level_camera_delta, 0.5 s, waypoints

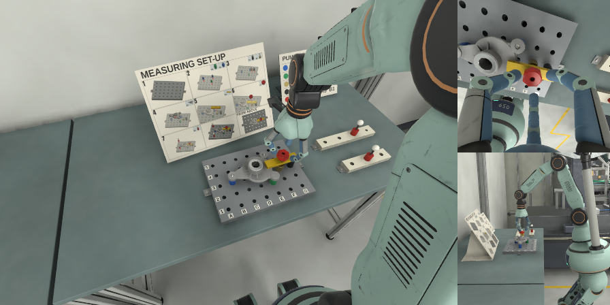R 165 507 406, 0 100 1, 100 0 7, 46, tips 0 -31 147, 27 16 146, -27 16 147. Base. Head -18 52. Camera 624, 0 79 62, 100 0 0

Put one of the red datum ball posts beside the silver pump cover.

R583471511532448487501t500500500i500500500m500500500 B500500500 E501500
